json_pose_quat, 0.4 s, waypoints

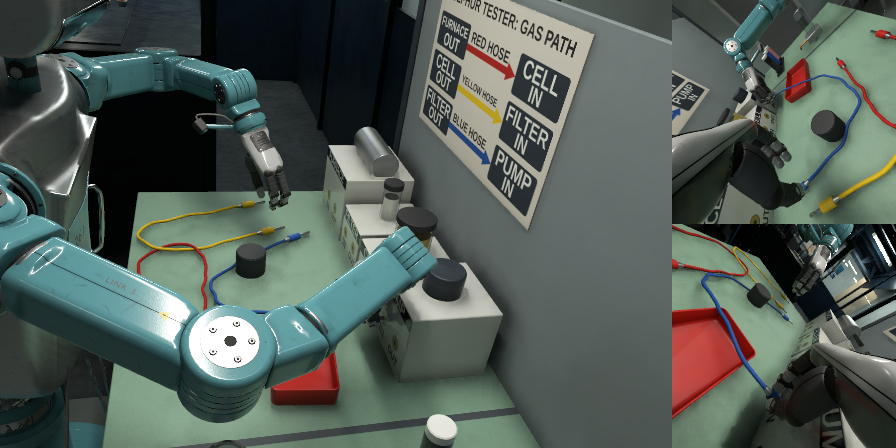R 608 -129 60, 16 5 -99, -2 100 5, 7, tips 18 33 124, 22 56 126, 4 55 125. L 473 183 108, 16 8 -98, -46 89 0, 33, tips 15 -23 124, 21 -71 126, 4 -71 125. Base. Camera 325 -806 656, 25 82 -51, 97 -22 11
{"right": {"position": [0.608, -0.129, 0.060], "rotation": [0.081, -0.006, 0.996, 0.025], "gripper": 0.007, "thumb": [0.018, 0.033, 0.124], "index": [0.022, 0.056, 0.126], "middle": [0.004, 0.055, 0.125]}, "left": {"position": [0.473, 0.183, 0.108], "rotation": [0.086, -0.234, 0.968, 0.022], "gripper": 0.033, "thumb": [0.015, -0.023, 0.124], "index": [0.021, -0.071, 0.126], "middle": [0.004, -0.071, 0.125]}, "base": [0.000, 0.000, 0.000]}

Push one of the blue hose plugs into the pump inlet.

{"right": {"position": [0.613, -0.129, 0.058], "rotation": [0.085, -0.005, 0.996, 0.026], "gripper": 0.000, "thumb": [0.014, 0.061, 0.112], "index": [0.019, 0.036, 0.116], "middle": [0.005, 0.049, 0.122]}, "left": {"position": [0.474, 0.183, 0.108], "rotation": [0.085, -0.234, 0.968, 0.022], "gripper": 0.034, "index": [0.021, -0.072, 0.126]}, "base": [0.000, 0.001, 0.000]}
